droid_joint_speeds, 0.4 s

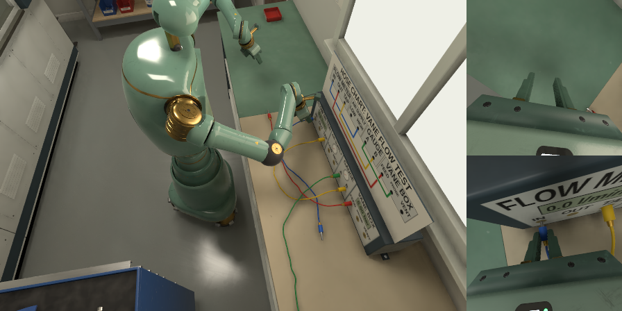R joints 70 20 -74 92 66 -100 98, 583 -70 878, 50 0 -86, 0 -100 0, 14. L joints 114 64 -113 140 94 -101 135, 413 282 969, 38 18 -91, 42 -91 0, 38. Torso joints 305. Base. Camera 201 -803 1813, 1 54 -84, 99 -14 -8

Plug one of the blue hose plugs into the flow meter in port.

[0.04, -0.10, 0.03, -0.28, -0.02, 0.15, -0.21, 1.00, -0.01, -0.01, 0.00, -0.03, -0.01, 0.02, -0.03, 0.65, 0.000, -0.001, 0.000, -0.002]
